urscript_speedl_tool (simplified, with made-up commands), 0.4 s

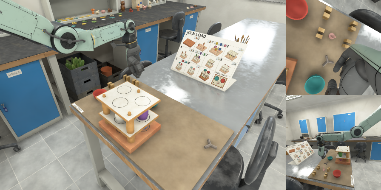R -14 493 828, 46 65 -60, -18 73 66, 12, tips 22 35 128, 23 78 130, 8 53 90, -13 49 80. Base. Camera 645, 0 60 80, 100 0 0

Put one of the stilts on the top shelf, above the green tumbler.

speedl(in_tool([0.010, 0.104, 0.069, -0.47, 0.30, 0.40]), a=5)
rq_move(229)
set_thumb([0.000, 0.000, 0.000])
set_index([0.000, 0.000, 0.000])
set_middle([0.000, 0.000, 0.000])
set_ring([0.000, 0.000, 0.000])
set_base([0.000, 0.000, 0.000])
